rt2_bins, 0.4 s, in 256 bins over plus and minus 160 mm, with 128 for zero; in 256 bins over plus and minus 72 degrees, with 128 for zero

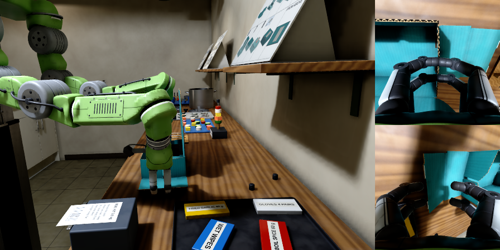R 571 -240 54, -4 45 -89, -6 89 45, 47, tips 18 -32 131, 18 31 130, -18 31 130, -18 -31 131. L 554 122 61, -3 0 -100, -4 100 0, 0, tips 18 7 128, 18 -3 128, -18 -6 127, -18 5 127. Base. Camera 649 -911 361, 0 98 -21, 100 -1 -3

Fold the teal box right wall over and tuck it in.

0 128 128 127 129 128 127 159 128 128 128 128 128 128 128 128 128 128 128 128 128 128 128 128 128 128 255 128 128 128 128 128 128 128 128 128 128 128 128 128 128 128
